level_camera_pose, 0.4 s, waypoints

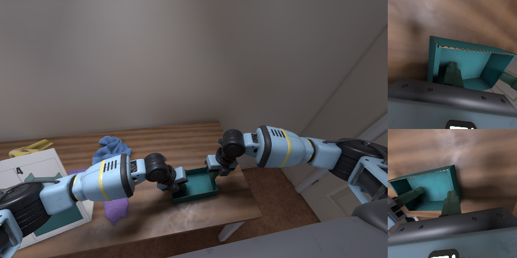R 83 522 270, -22 97 -4, 95 22 20, 0. L -45 573 247, 40 91 8, 90 -41 17, 0. Base. Camera 588, 0 68 74, 100 0 0
R521630318478597496595522520000 L489643312540591508590459517000 B500500500

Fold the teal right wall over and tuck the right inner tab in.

R517628317474596494595526519000 L488647312539592507590461517000
